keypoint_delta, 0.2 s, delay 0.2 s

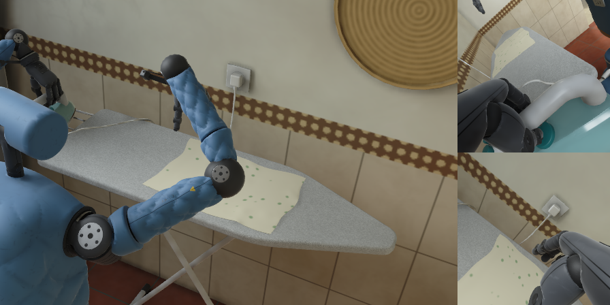R -58 800 1336, 0 100 0, 42 0 91, 96, tips 17 -13 122, 29 106 124, 6 107 125, -18 107 121. L -547 960 1639, 0 100 0, -91 0 42, 0, tips 17 -39 121, 24 -58 123, 6 -52 121, -13 -56 118. Camera 1930, 4 56 83, 100 -7 0

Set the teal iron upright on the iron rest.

R500500499500500501500500501 L498498499497501502505501498t500502500i500497500m500497500r500497500
